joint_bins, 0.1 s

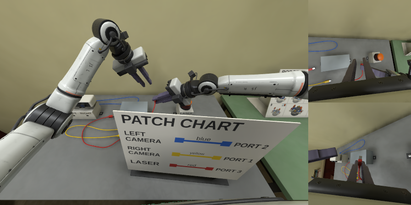R joints 97 46 -112 107 -91 22 80, 537 -42 174, 39 67 -63, -15 -63 -76, 14. L joints 67 10 -39 83 -123 100 53, 579 5 257, 28 -40 -87, -3 -91 40, 26. Torso joints 384. Base. Head -4 46. Camera 150 -5 554, 70 -5 -72, -7 -100 0

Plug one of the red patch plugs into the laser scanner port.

133 126 125 130 123 142 136 0 128 128 128 128 128 128 128 52 128 128 128 128 128 128
